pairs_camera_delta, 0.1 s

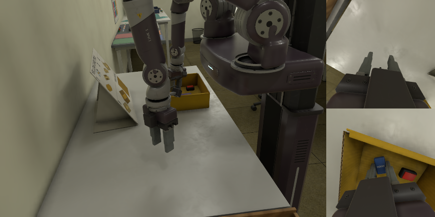R 67 -104 1392, -1 82 57, 84 -30 45, 29. L -1 104 766, 9 89 45, -67 -28 69, 46. Base. Camera 556, -8 -89 -45

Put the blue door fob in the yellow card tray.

R: position x=+0 y=-1 z=-1 rotation rx=+0.0 ry=+0.3 rz=-0.5 grip=+12 | L: rotation rx=+0.1 ry=+0.0 rz=+0.0
